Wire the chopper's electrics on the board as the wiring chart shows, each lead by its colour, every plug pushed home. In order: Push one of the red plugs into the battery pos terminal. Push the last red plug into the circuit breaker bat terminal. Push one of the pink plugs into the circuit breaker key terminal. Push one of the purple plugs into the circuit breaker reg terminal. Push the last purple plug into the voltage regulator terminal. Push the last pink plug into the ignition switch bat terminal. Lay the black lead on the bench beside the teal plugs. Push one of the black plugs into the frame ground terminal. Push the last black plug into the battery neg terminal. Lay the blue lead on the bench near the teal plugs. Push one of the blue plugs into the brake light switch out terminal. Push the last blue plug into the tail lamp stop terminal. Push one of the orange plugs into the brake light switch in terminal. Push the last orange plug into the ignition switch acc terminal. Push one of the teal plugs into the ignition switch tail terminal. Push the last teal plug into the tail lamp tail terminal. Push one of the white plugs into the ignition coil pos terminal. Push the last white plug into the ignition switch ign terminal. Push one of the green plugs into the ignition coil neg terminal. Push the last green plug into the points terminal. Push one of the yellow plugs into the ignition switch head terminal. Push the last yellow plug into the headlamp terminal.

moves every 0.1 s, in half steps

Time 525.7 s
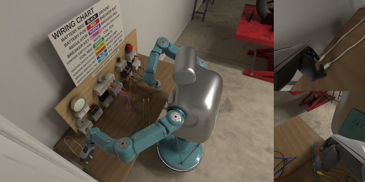C551 R515739458468578553590543492011t517528607i517566608m506544574e532672494 L401772331504600497560500580010t518471606i518435608m506456574e473696317

R530534509502530485500e495518504
R530534512502530485500
R530532516498530485500
R530530523493530484500
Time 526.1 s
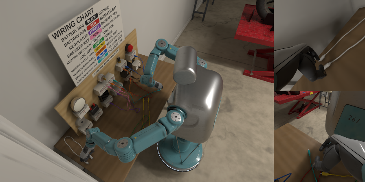C551 R522746461489581558590533472011t517528607i517566608m506544574e531677496 L401772331504600497560500580010t518471606i518435608m506456574e473696317

R533528530491530485500
R538526530491528485500
R538528530491528485500
R532530532491530485500
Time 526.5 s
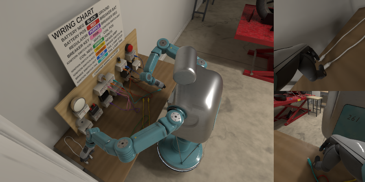C551 R530752468510584553585520451011t517528607i517566608m506544574e536683506 L401772331504600497560500580010t518471606i518435608m506456574e473696317

R529534530490530482500
R527538524489528484500
R522542518491528485500
R514546516491528485500
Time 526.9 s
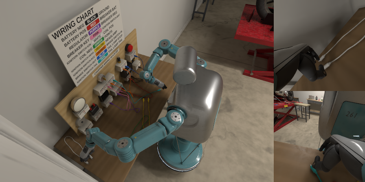C551 R536760472531585542574506433011t517528607i517566608m506544574e542691515 L401772331504600497560500580010t518471606i518435608m506456574e472696317

R503552514494524487500e516554517
R493554512495516492500
R485550509498508496500
R483540508
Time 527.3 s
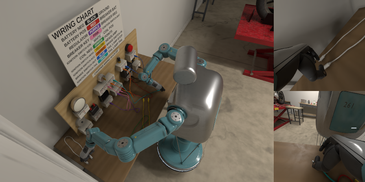C551 R535770474540585536567500425011t517528607i517566608m506544574e544701516 L401772331504600497560500580010t518471606i518435608m506456574e472696317

R489524507
hold
hold
hold
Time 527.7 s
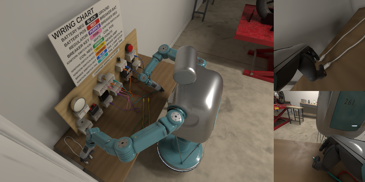C551 R534773475540585536567500425011t517528607i517566608m506544574e543703515 L401772331504600497560500580010t518471606i518435608m506456574e472696317

R497502501
R495506504500502500500
R494512506501504498500
R491516506501506498500
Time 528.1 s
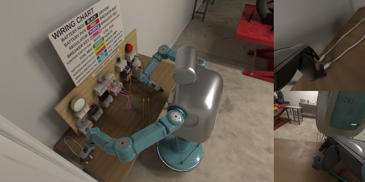C551 R533775476541584535565500424011t517528607i517566608m506544574e543704515 L401772331504600497560500580010t518471606i518435608m506456574e472696317

R491520506501506498500
R493522503501506498500
R497522501500504500500
R498520499
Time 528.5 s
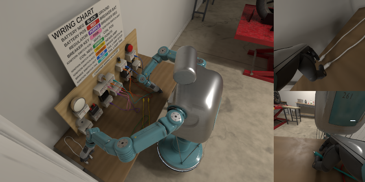C551 R532779476543584534562500422011t517528607i517566608m506544574e542707514 L401772331504600497560500580010t518471606i518435608m506456574e472696317

R499518497
R499514497
R498508499
hold
Rt499500500
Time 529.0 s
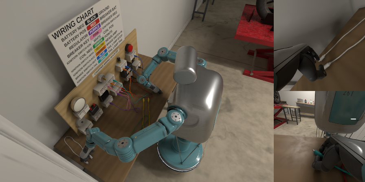C551 R532781476543584534562500422011t518528606i518565608m506544574e542709513 L401772331504600497560500580010t518471606i518435608m506456574e472696317

hold
Rt499502500i500497500
Rt499505500i500495500
hold
Ri500495500
Ri500495500
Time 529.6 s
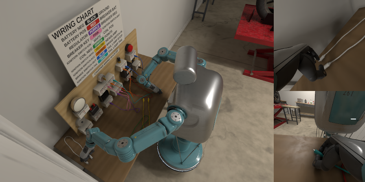C551 R532781476542584534562500422005t518532606i518561607m506544574e542709513 L401772331504600497560500580010t518471606i518435608m506456574e472696317

Rt499502500
Rt499499500i500499500
Rt500502498i501498498m500500499
Rt500504497i501496497m500500497
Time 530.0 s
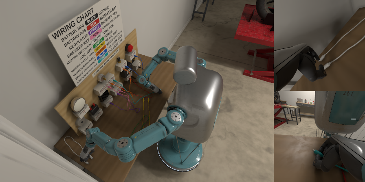C551 R532782476542584534562500422003t518533606i519558607m506544574e542709513 L401772331504600497560500580010t518471606i518435608m506456574e472696317

Rt500505497i501495497
Rt500506498i501494498m500500497
Rt500505499m500500497
Ri501494498m500500497
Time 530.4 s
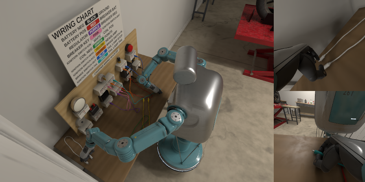C551 R532782476542584534562500422001t518535605i519557607m507544570e542709513 L401772331504600497560500580010t518471606i518435608m506456574e472696317

Rm500500497
R502496501
R501484503i501493497m500500497
R504468500t501504499i501495498m500500497
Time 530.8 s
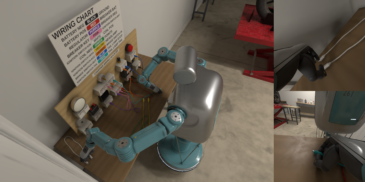C551 R532780476542584534562500422001t518535606i519557607m507544566e542708514 L401772331504600497560500580010t518471606i518435608m506456574e472696317

R517454492t501502500i500497499m500500497
R527446486501498498500t501501500m500501499
R528442489499490497500
R527444498496480495500t500503499
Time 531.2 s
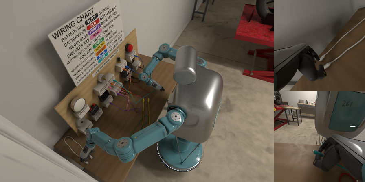C551 R536770474542584535565500424002t518534606i518557608m507544564e544702517 L401772331504600497560500580010t518471606i518435608m506456574e472696317

R525450509495472492500t500504498i501496497
R524454518495468492500t500505498i501495497m500500499
R525458525495468492500
R525460528497468493500t501503498i501497498
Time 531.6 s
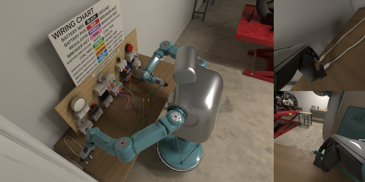C551 R541759478537583541580494440002t518534606i519557608m507545563e545696518 L401772331504600497560500580010t518471606i518435608m506456574e472696317

R524464526497468493500t501502499e503470502
R521464523495468492500m500500501e500460496
R516462519496466491500i500497499e496452491
R512458515497466493500e492448483
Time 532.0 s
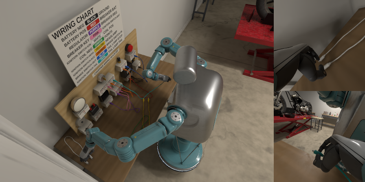C551 R546751483530583547592489461002t519534606i519557608m507545564e546688518 L401772331504600497560500580010t518471606i518435608m506456574e472695317

R506456506499468494500m500500501e489444476
R496452500500468493500e483438466
R486448500500468493500e483430456
R478444505501466494500e490422451
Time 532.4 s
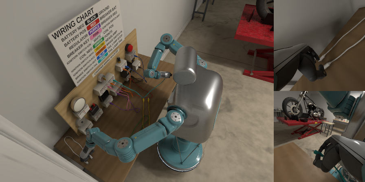C551 R545741484522582552597484485002t519534606i518558608m507545565e543675511 L401772331504600497560500580010t518471606i518435608m506456574e472696317

R473438509501466494500e497422451
R469438512501468494500e503436457
R462436516500468496500e510438461
R456436517500466496500e514446466
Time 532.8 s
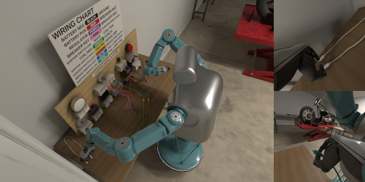C551 R538728487512582557598480508002t519534606i518558608m507545565e544660502 L401772331504600497560500580010t518471606i518435608m506456574e472696317

R453438518503466495500e514446462
R450444520503466495500i501496497e516446456
R449448522502466497500t500503499i501495497m500500499e519448458
R451456526500466496500t500504499e518460467
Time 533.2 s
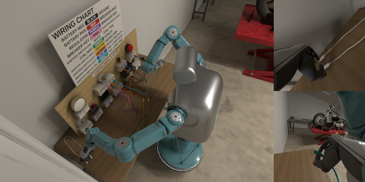C551 R527716491500581559592477532002t519534606i519557607m507545565e547649493 L401772331504600497560500580010t518471606i518435608m506456574e472696317

R450466530501466494500t500505498i501494497e515474479
R449474532503466495500m500500499
R449484532502466497500t500506497e507496504
R451496533501468494500
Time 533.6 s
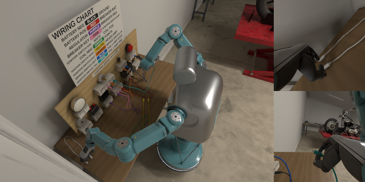C551 R516710498489581558580473553001t518534606i519557607m507545563e550646492 L401772331504600497560500580010t518471606i518435608m506456574e472696317

R448514538503468492500t501507497i502493496
R445532543505468492500t501506498
R443544542505468492500
R443550542505468492500
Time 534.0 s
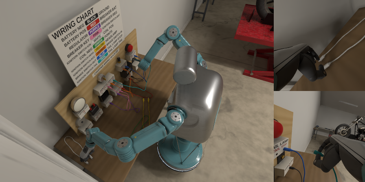C551 R504715506481580557564466568001t518535606i520557608m507545563e547650494 L401772331504600497560500580010t518471606i518435608m506456574e472696317

R436550545505468492500
R433544548505472492500
R436528545503478495500
R442514540502484497500e491532522
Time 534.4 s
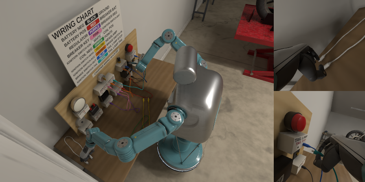C551 R490723516476579556548460578001t518535606i520557607m507545563e542657496 L401772331504600497560500580010t518471606i518435608m506456574e472696317

R454506528e491534522
R469504516
R484502507
Rt501505499i499494497
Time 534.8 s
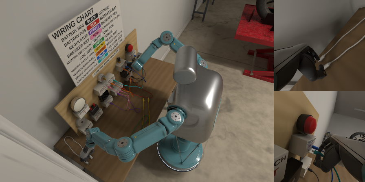C551 R483723520474579555545459579001t518535606i520557607m507545563e540662499 L401772331504600497560500580010t518471606i518435608m506456574e472696317

Rt501503499i499496498
Rt501502499
Ri501497498m500500501
Rt500503499
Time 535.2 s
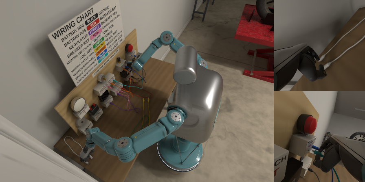C551 R483724520474579555545459580002t519534606i519557608m507545563e540662499 L401772331504600497560500580010t518471606i518435608m506456574e472696317

Rm500500502
hold
Rt500504498i500496498
R496500500498498496500i500495498m500500499
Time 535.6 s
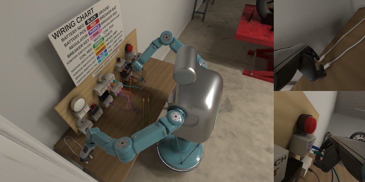C551 R483724520474579555545459580002t519534606i519557607m507545565e540662499 L401772331504600497560500580010t518471606i518435608m506456574e472696317

R493500500495498492500t501505498m500500498
R494500501495500490500
R494500501494500491500
R494500501495500492500
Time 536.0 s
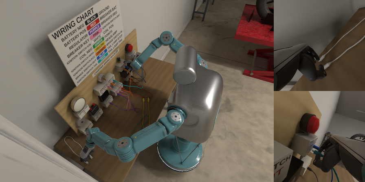C551 R482724520478582553542459581001t519534606i518556608m507545563e540662499 L401772331504600497560500580010t518471606i518435608m506456574e472696317

R493500503497500493500
R492500505
R492500505
R491500504
